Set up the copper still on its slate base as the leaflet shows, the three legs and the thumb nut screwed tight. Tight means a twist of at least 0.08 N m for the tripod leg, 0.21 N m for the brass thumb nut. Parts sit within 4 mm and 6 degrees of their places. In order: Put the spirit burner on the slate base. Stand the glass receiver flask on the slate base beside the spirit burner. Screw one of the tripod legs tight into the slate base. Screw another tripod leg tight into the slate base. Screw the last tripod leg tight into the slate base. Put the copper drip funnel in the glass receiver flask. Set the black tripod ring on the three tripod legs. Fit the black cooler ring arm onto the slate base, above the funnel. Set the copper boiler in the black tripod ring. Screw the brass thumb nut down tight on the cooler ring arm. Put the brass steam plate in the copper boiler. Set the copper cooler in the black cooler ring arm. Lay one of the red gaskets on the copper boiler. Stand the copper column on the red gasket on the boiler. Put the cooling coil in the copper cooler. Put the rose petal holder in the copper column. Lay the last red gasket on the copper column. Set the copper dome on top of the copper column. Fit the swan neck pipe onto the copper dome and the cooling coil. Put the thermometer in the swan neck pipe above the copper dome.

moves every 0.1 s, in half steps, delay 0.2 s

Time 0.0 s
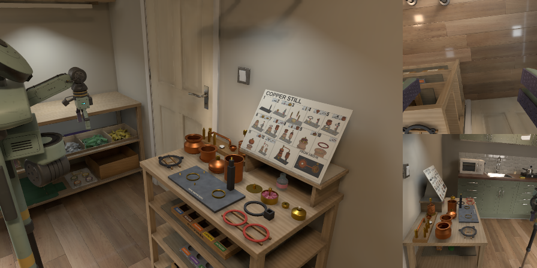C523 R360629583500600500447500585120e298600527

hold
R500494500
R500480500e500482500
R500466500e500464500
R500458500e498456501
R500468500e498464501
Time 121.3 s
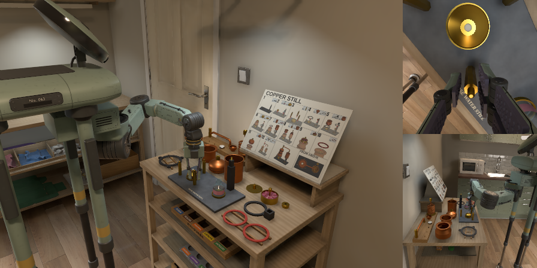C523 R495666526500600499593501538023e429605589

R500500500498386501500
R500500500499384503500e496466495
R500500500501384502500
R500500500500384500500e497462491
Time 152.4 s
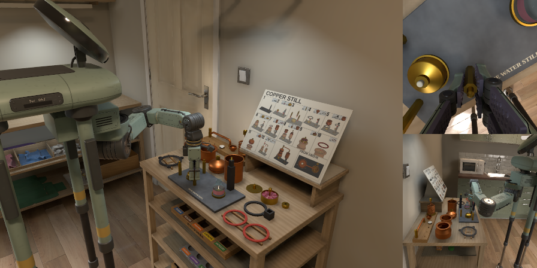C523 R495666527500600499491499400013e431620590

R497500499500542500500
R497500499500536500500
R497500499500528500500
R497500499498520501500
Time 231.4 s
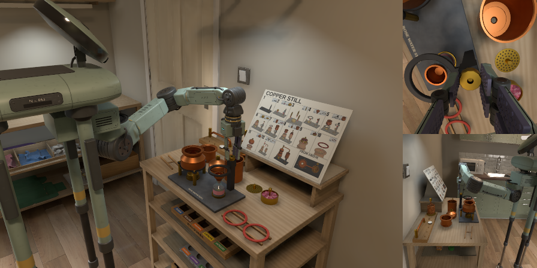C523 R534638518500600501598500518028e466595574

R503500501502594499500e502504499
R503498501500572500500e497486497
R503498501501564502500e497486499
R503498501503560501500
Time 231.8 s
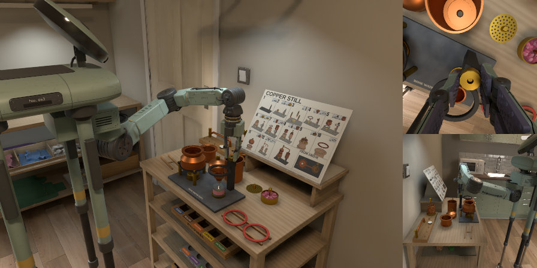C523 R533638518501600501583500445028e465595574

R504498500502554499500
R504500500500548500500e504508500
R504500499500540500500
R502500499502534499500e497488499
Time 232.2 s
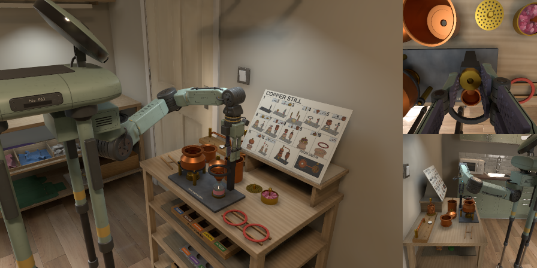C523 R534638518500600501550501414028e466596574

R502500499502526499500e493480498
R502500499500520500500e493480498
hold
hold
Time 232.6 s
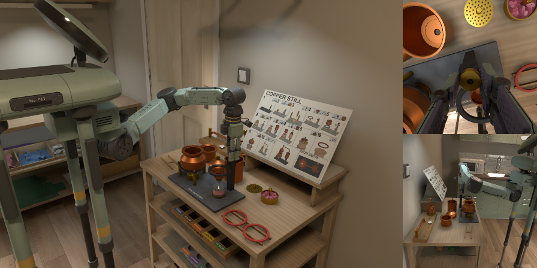C523 R534638518500600501533501406028e465593574

R502500499499502498515
hold
hold
hold
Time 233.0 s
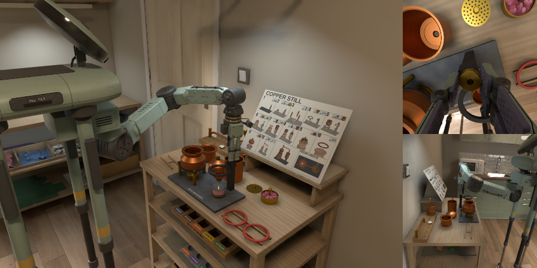C523 R534638518501600501531500405032e465593574

hold
hold
R500486500
R500474500501500502491
R506464500
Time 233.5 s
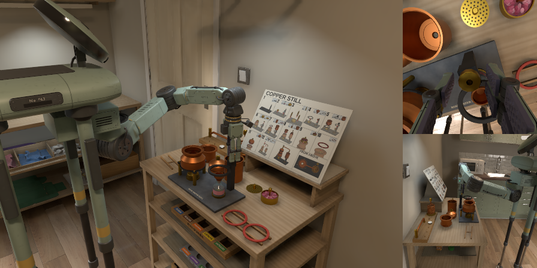C523 R534637518501600501531500405043e465593574

R513462501500494500500
R518474504500476500500e504476488
R522492507500454500500e506476487
R538506510500432500500e513482484
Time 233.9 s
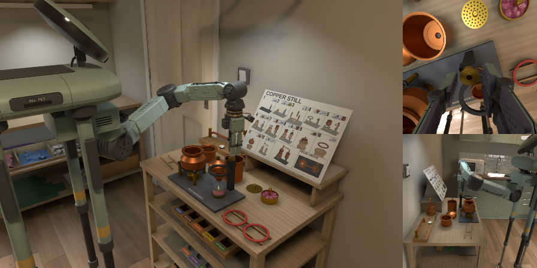C523 R536630518501600501534501406034e466589572

R551514511500418500500e522490479
R558520513500412500500e528492477
R560520512499410498500e529492474
R557518511499414498500e527494475
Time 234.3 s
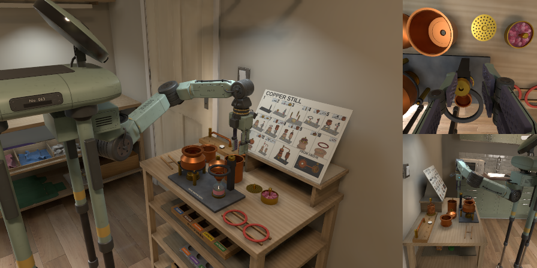C523 R544632520499600501576501435034e471586567

R553520510499418498500e528498477
R542526510499430498500e522504483
R528534507501444497500e514508493
R517542505502462499500e510514498
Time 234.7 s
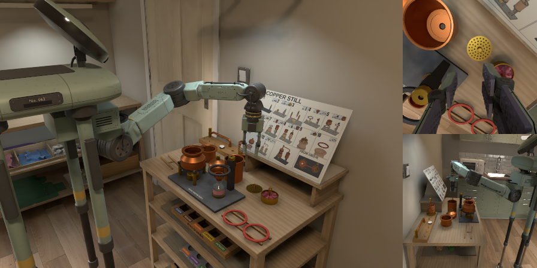C523 R556636523499600500600501491034e476586562

R511550502500484500500e508520504
R510570503499494498500e507532508
R507588502e507540512
R504594500e508542510
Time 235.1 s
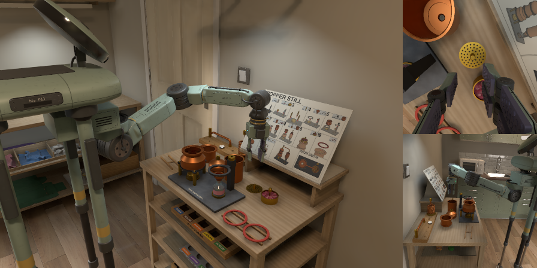C523 R560646524499600500599501514034e479590562

R502588499e508542510
R500566500e505532507
R500542500
R500518500
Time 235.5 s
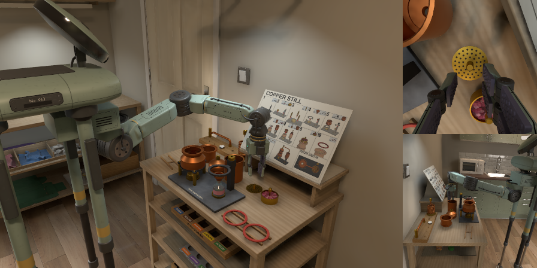C523 R561664524500600500599500515034e480599564

R500506500
hold
hold
R500512500
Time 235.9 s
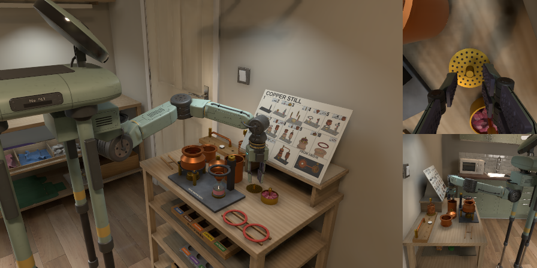C523 R561668524500600500599500515034e480600565

R500526500
R500538500
R502538499
R500528500
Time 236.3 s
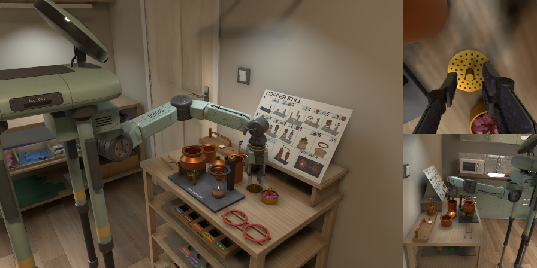C523 R561674524500600500599500515034e480603565

R500514500
R500504500
hold
R500500500500500500473
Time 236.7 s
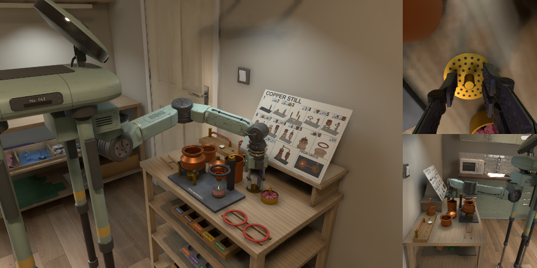C523 R561677524500600500599500515034e481605565

Re501492497
hold
hold
hold
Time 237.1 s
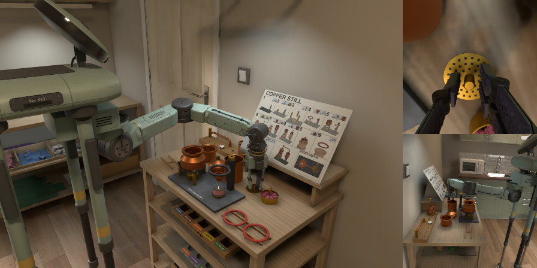C523 R561677524500600500599500515018e481604565

hold
hold
hold
hold
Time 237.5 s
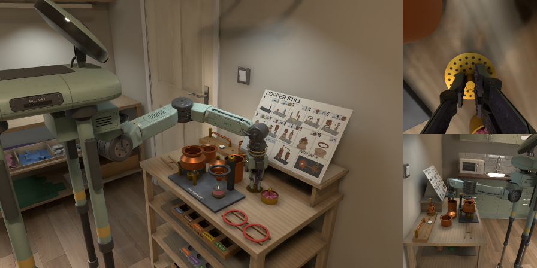C523 R561677524500600500599500515012e481604565

hold
R500488500
R500470500
R498444501
R498420501e494460496
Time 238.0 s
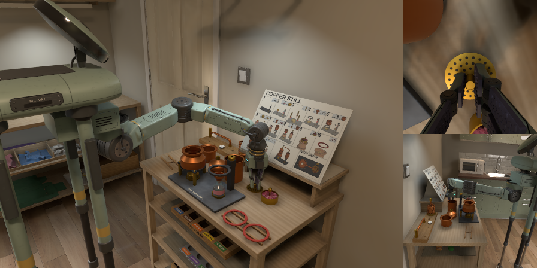C523 R561673524500600500599500515011e481603565

R496402501e491448493
R492392503e490446491
R488390502e486448492
R482392504e485450493
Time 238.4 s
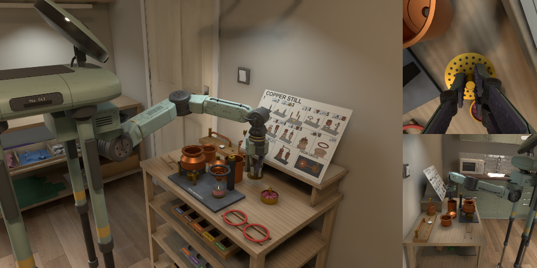C523 R559652524501600500599499515011e478593564

R475394507e478450498
R464398511e469454503
R448422515e462474518
R432444519e453494534
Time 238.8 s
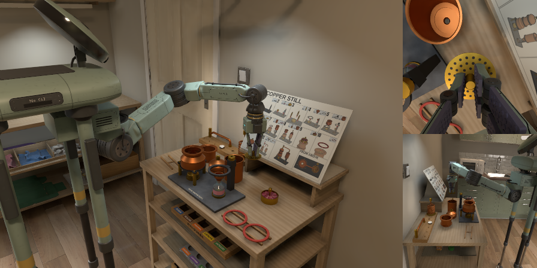C523 R555632525501600500599499515011e473583564

R414474526e436502547
R402496528e421502551
R394506531e410502550
R391506529e404504546
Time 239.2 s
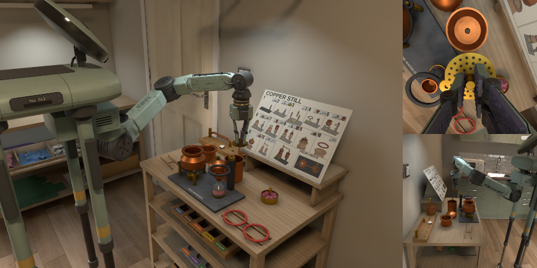C523 R538625530501600500599499515011e459582573

R393506529e404508540
R394508531e402512534
R392512531e398516529
R395516528e398522525
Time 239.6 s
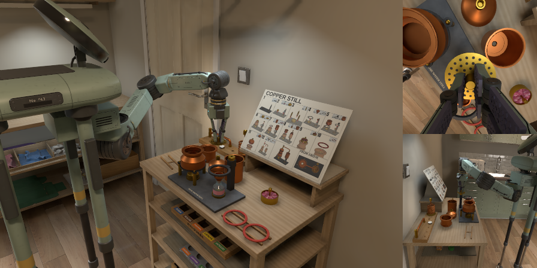C523 R515626537501600500599499515011e438583581

R406528524e403518515
R424542520e417514507
R454542513e448514504
R481534507e479516506
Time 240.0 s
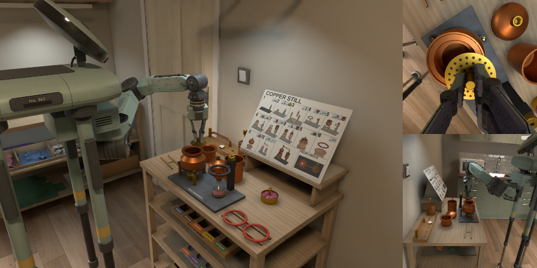C523 R495631542501600500599499515011e417587585

R496520501e497510503
hold
hold
hold
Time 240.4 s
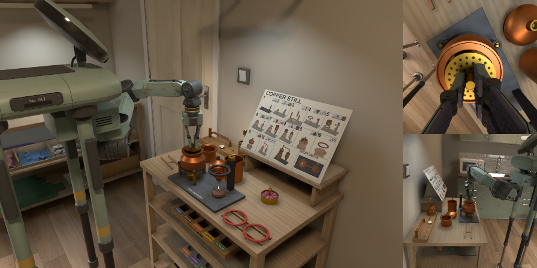C523 R493636543500600500599500515011e415589586

R498502501503500501500
R498506501504500500500
R497510499
R499512498
R500518500
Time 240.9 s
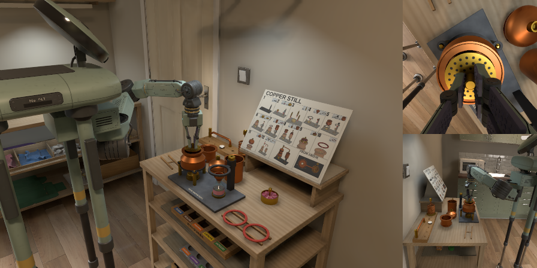C523 R493637543500600502599500515011e415589585

R500522500
R500522500
R500518500
R500510500
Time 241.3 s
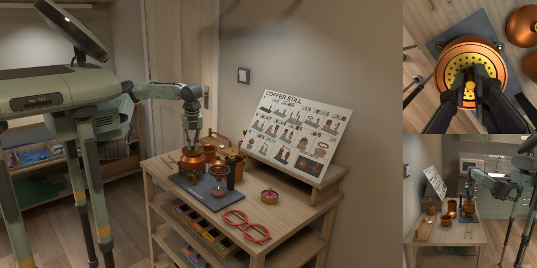C523 R492641543500600502599500515011e415591586

hold
hold
R500500500
R500502500
R500506500
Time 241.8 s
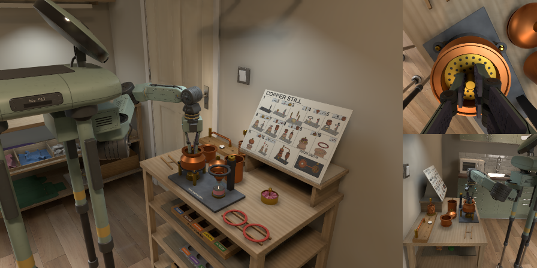C523 R493643543500600502599500515011e415592586

R500508500
R500508500e499496498
R500506500
R500504500
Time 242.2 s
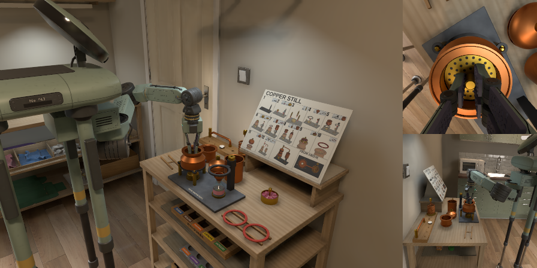C523 R493644543500600502599500515011e415592586

R500506500
R500500500
R500496500
hold
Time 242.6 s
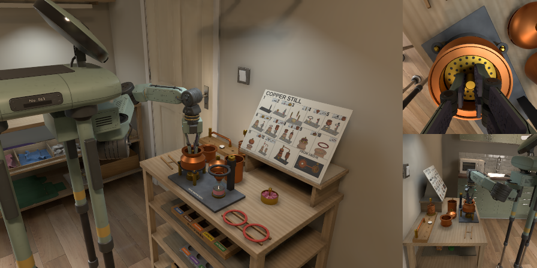C523 R493644543500600502599500515011e415592586

hold
R500500500
hold
R500500500500500500514
R500498500500500500512
hold
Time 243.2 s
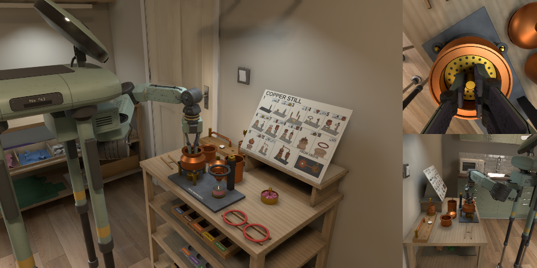C523 R493644543500600502599500515011e415592586

hold
hold
hold
hold
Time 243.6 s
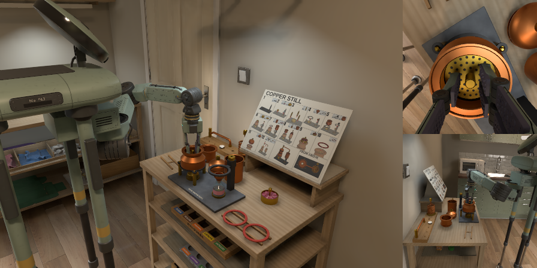C523 R493644543500600502599500515025e415592586

hold
R500488500
R502474499
R508452499
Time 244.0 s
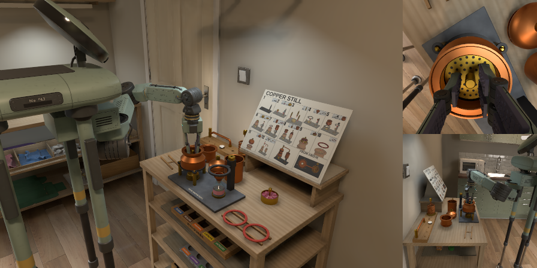C523 R493643543500600502599500515023e415591586

R520440501500502500540e522470490
R541450502500506500540e540472492
R560472501498510501540e559484493
R582500502498514501540e578500497
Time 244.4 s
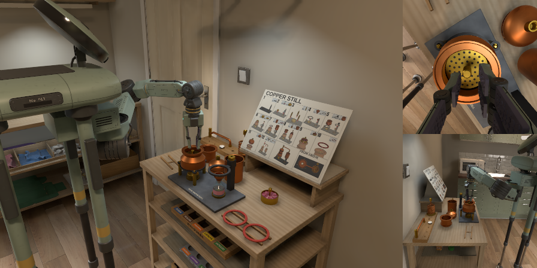C523 R496633543500600502599500514024e419586585

R597518503500516500540e590510495
R601528501500518500540e591516492
R603528502499518498540e589516486
R601530503499518498540
